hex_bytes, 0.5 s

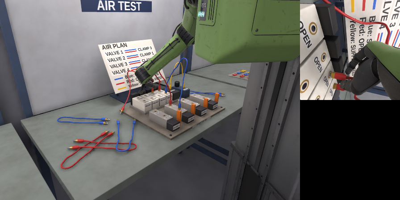R 15 391 1126, 61 57 55, -65 -3 76, 1, tips 20 32 124, 21 64 125, 6 33 91, -12 65 122. Base. Camera 1361, 0 39 92, 100 0 0

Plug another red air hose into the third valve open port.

7A17FD7CD83875D7FEFCE800800800800800800800800800800800800800800800
